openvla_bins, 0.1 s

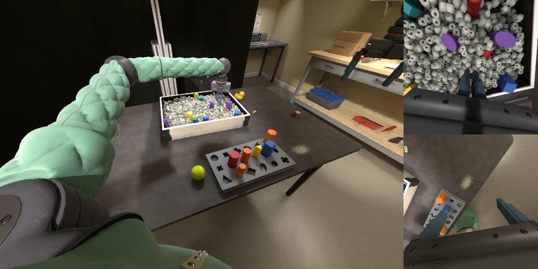R 593 -198 489, 0 74 68, 91 28 -30, 110. L 116 -221 886, 0 74 68, 97 17 -19, 6. Base. Head 24 42. Camera 588, 0 -73 -68

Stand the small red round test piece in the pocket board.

128 128 128 128 128 128 255 129 122 135 128 131 130 88 128 128 128 128 128
